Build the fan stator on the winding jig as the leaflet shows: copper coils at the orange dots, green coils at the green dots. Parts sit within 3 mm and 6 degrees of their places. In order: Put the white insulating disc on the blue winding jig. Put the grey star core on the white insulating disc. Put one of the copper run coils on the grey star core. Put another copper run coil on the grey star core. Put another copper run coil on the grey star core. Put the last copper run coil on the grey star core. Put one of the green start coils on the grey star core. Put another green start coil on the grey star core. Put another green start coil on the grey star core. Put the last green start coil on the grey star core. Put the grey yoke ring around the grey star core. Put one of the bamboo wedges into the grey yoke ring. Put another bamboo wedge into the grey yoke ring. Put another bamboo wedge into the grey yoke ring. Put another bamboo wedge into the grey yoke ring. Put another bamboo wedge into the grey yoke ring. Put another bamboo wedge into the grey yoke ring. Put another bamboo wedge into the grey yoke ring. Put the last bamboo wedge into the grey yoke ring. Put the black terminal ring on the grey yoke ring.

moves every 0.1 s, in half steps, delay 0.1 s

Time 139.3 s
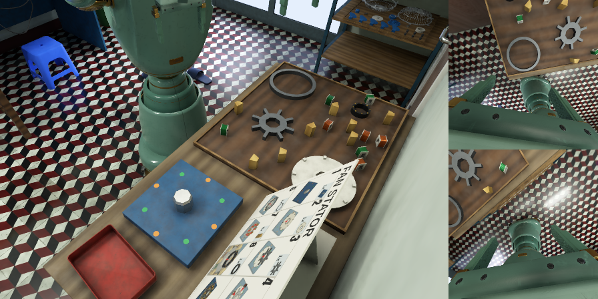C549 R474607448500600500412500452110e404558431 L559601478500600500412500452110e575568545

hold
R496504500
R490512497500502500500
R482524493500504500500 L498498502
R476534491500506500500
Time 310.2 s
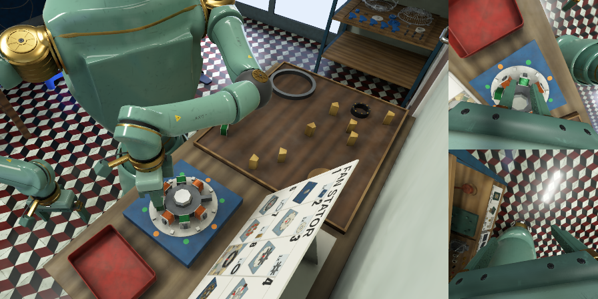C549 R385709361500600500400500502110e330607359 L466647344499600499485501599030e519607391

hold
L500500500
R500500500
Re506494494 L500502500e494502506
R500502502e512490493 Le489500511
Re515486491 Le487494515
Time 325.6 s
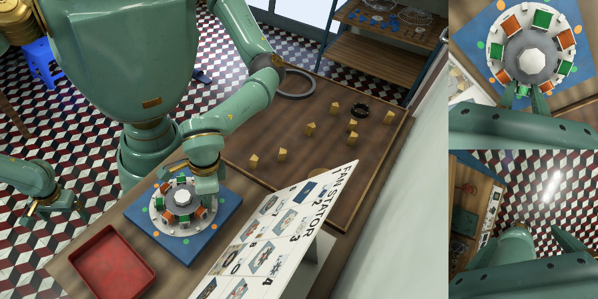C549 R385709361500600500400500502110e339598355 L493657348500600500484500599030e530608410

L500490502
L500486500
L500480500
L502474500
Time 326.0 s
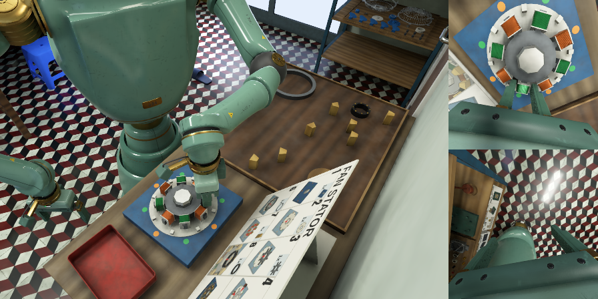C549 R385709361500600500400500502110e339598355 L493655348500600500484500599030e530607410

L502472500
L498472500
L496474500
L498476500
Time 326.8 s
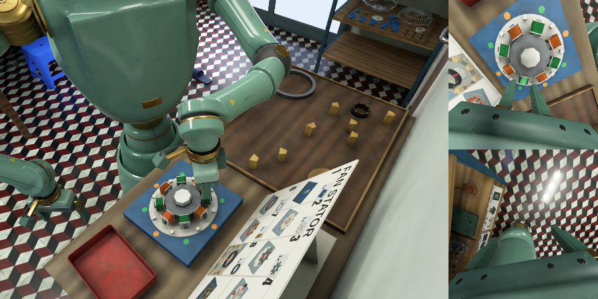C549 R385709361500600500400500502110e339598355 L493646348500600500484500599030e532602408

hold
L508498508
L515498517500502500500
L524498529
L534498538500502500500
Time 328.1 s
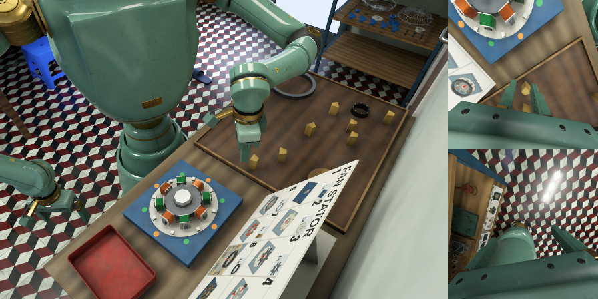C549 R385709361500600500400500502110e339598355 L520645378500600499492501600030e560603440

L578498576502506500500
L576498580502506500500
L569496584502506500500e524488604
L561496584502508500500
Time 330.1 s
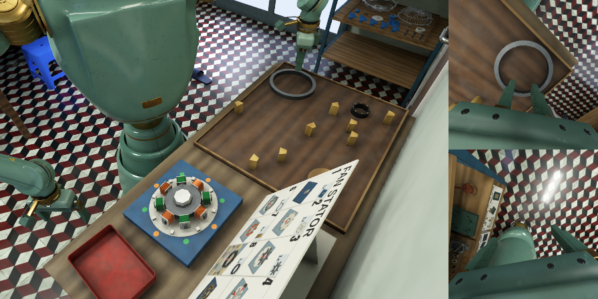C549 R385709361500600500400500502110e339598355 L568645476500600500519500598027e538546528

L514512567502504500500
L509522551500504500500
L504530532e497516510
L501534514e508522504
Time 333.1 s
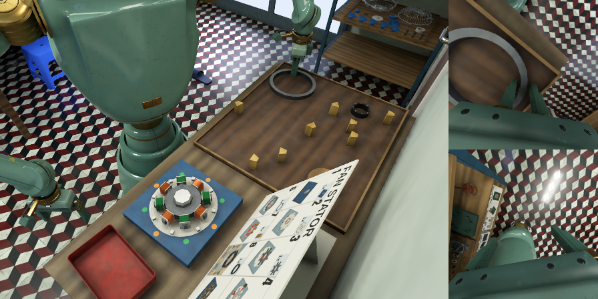C549 R385709361500600500400500502110e339598355 L569665490500600501523499597027e543554528

L500502500
L500502500
L500500500
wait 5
L500500500500500500491
hold
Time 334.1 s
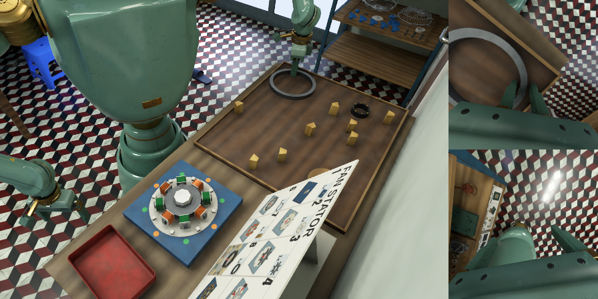C549 R385709361500600500400500502110e339598355 L569665490500600501523499597027e543554528

hold
hold
L500500502500502500490
hold
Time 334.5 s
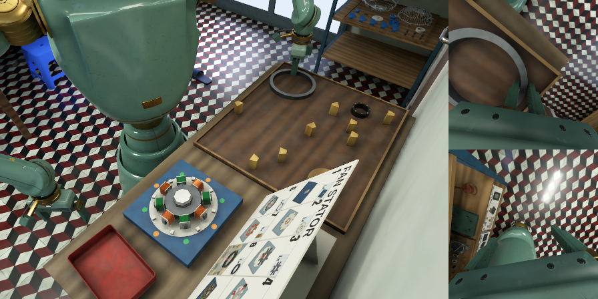C549 R385709361500600500400500502110e339598355 L569665490500600500523500597012e543554528

hold
hold
L500500502500500500494
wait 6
L500498500
hold
L500496500
L500494500
L500492500
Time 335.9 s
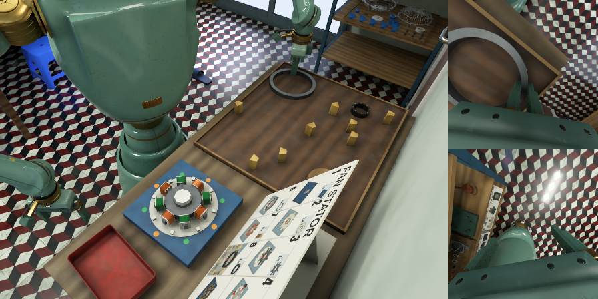C549 R385709361500600500400500502110e339598355 L569664490500600501523499597012e542554528

L500490502
L500488502
L498486500498500500500
L496484498
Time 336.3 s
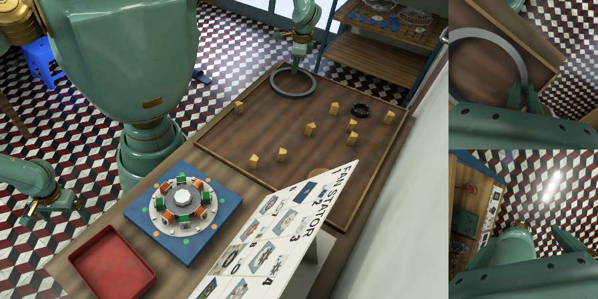C549 R385709361500600500400500502110e339598355 L570663491500600502523498597012e542553528

L496484498
L498478498
L498478498
L498482500
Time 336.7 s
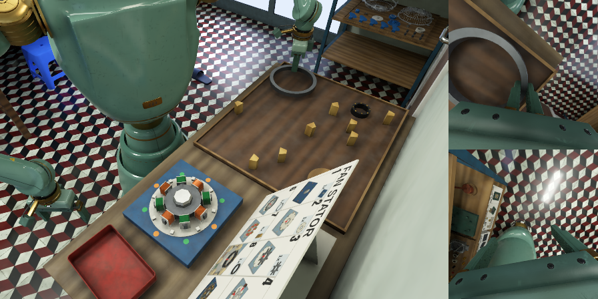C549 R385709361500600500400500502110e339598355 L569660490500600502523498597012e540551529

L498486500
L498488498
L498490498
L498492500494500502500
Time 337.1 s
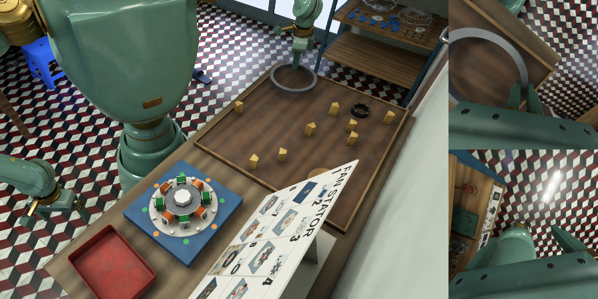C549 R385709361500600500400500502110e339598355 L569658490500600502523498597012e540550529

hold
hold
L498496498
hold
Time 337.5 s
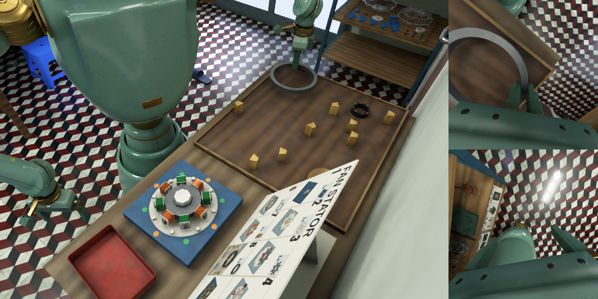C549 R385709361500600500400500502110e339598355 L569658491500600501523499597012e539550529

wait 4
L498496498
hold
L496496498
hold
hold
L500488498
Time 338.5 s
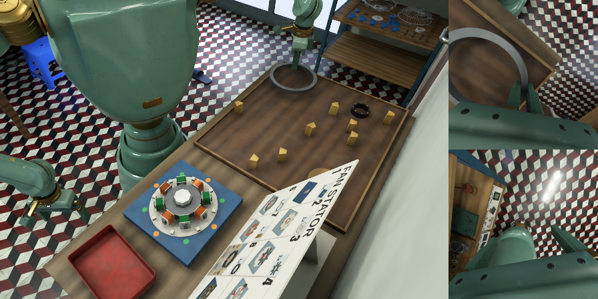C549 R385709361500600500400500502110e339598355 L569658490500600501523499597012e539550529

L502480496
L500468496
L498458496
L496450496e475480509
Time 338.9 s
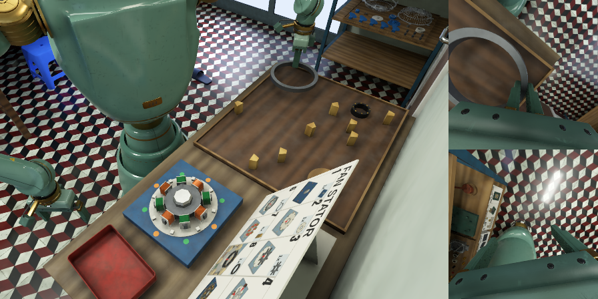C549 R385709361500600500400500502110e339598355 L569655490500600501523499597012e538548529

L493448488e476482507
L490454467e490486497
L485462443e509492486
L482474423e529502478
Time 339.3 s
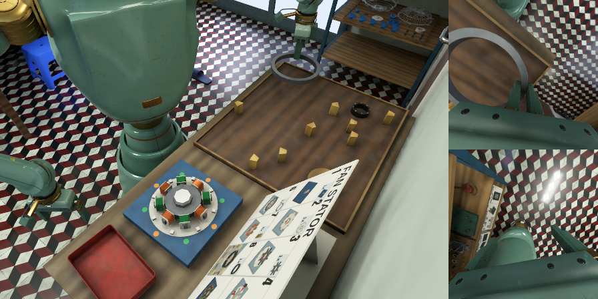C549 R385709361500600500400500502110e339598355 L568646487500600501523499597013e534544530

L481486415e542516472
L481494413e548526469
L481496415e550532467
L479496411e552540463
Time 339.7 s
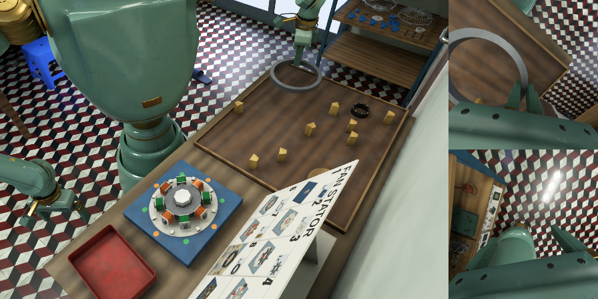C549 R385709361500600500400500502110e339598355 L565643468500600502523498597013e546547522

L475496410e552548459
L469498410e553558455
L465498410e551570453
L463498412
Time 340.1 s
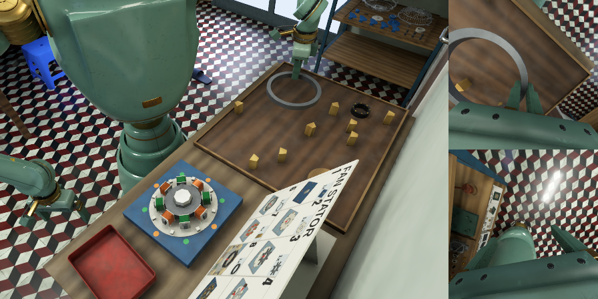C549 R385709361500600500400500502110e339598355 L559643449500600502523498597013e558560513

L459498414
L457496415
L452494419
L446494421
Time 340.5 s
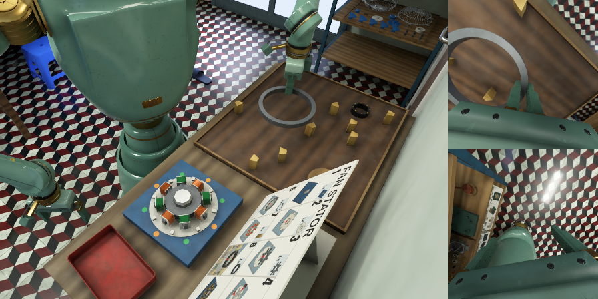C549 R385709361500600500400500502110e339598355 L551644432500600501523498597013e566582499

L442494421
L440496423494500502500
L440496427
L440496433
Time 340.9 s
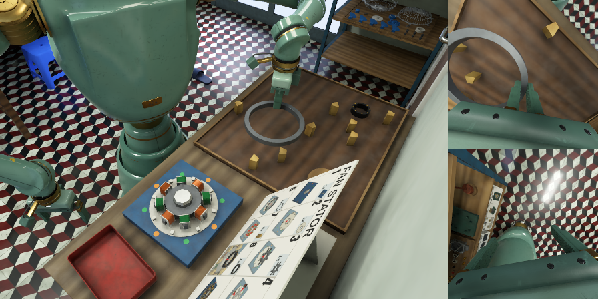C549 R385709361500600500400500502110e339598355 L540644415500600501523499597013e568598478

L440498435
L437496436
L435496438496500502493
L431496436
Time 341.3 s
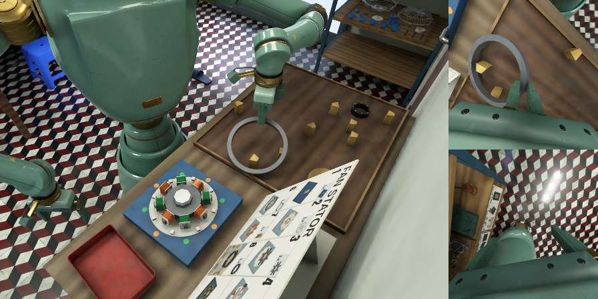C549 R385709361500600500400500502110e339598355 L528644403500600500523500597007e566603463

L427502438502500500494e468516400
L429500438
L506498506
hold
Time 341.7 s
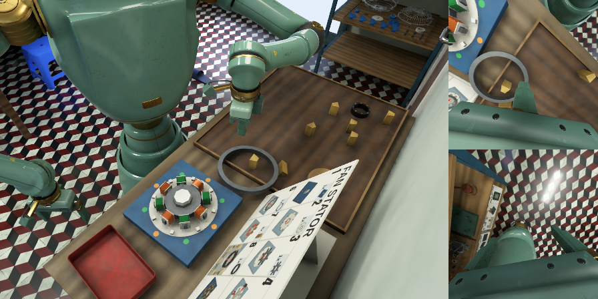C549 R385709361500600500400500502110e339598355 L513644388500600501523499597000e561605444

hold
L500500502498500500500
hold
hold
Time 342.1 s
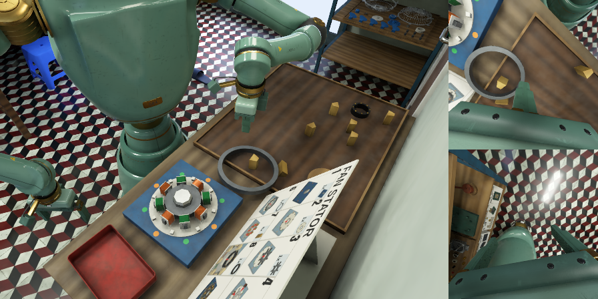C549 R385709361500600500400500502110e339598356 L518644393500600500523500597000e563605448

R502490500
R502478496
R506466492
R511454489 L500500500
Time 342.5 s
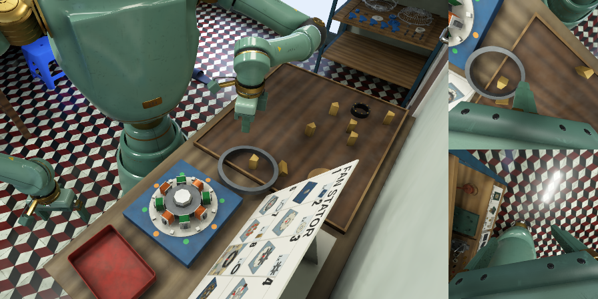C549 R385706360500600500400500502110e338596356 L518644393500600500522500597000e563605448

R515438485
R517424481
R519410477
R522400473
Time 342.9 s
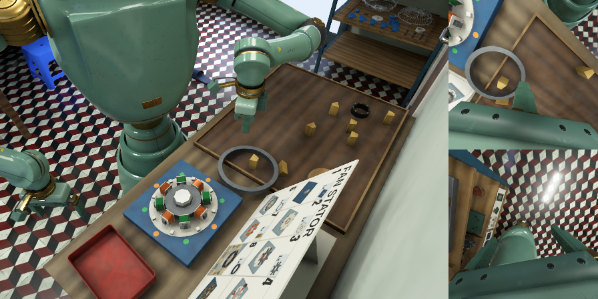C549 R389692357500600500400500502110e333588358 L518644393500600500522500597000e563605448

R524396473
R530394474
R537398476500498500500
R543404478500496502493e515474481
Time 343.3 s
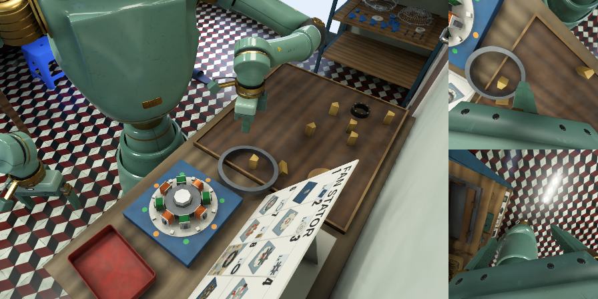C549 R393673352500600499400500502110e330583360 L518644393500600500522500597000e563605448

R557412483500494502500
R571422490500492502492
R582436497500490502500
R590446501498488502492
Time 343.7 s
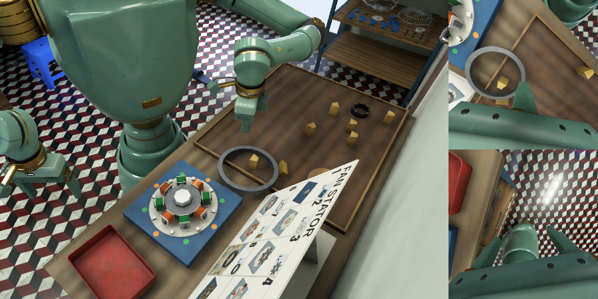C549 R405654348500600499400499497095e336578354 L518644393500600500522500597000e563605448

R596456507498486502500 L502500500500502500500
R599464514498484500491 L506500498500506500514
R603478520500484500500 L510500495500512502507
R605488522500484502491 L512500495498516502500
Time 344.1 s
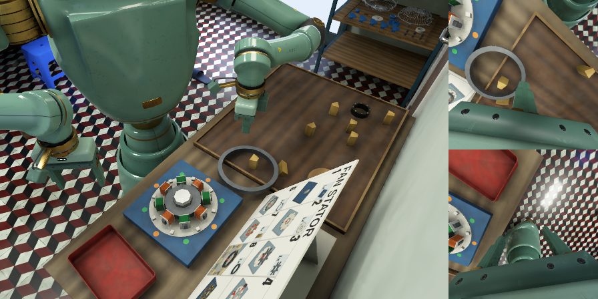C549 R425645350498600497401498487078e355575341 L519644393500600500524500597006e562605448

R605498520498484502500 L516502493498520502503
R603502516498482500490 L523504491498526502507
R603504518498482500500 L525504489496530500500
R605502522498484500491 L527504487496532500505
